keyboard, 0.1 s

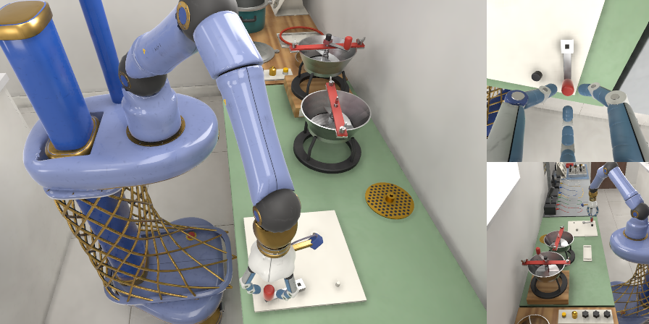R 50 679 328, 0 100 -1, -20 -1 -98, 39, tips 0 -28 147, 23 14 147, -24 14 147. Base. Camera 755, 0 70 71, 100 1 0

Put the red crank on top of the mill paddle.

> d1 f7
